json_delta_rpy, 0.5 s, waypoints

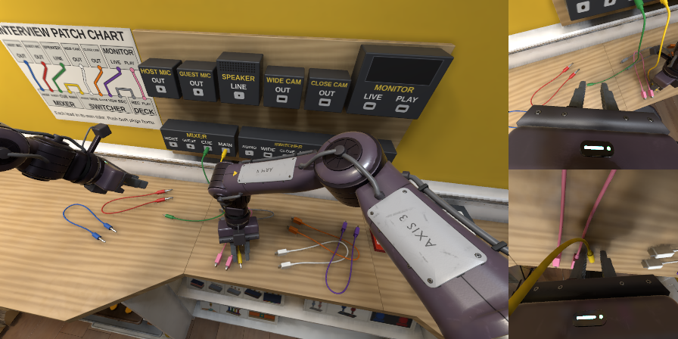R 429 26 16, -39 -4 -92, 9 -100 0, 26. L 550 294 227, 47 -33 -82, -57 -82 0, 28. Base. Head -2 44. Camera 138 0 660, 72 -3 -70, -4 -100 0

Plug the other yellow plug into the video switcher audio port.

{"right": {"position": {"x": 0.0, "y": 0.1, "z": 0.0}, "grip": 0.00}, "left": {"position": {"x": -0.1, "y": 0.2, "z": 0.0}}}
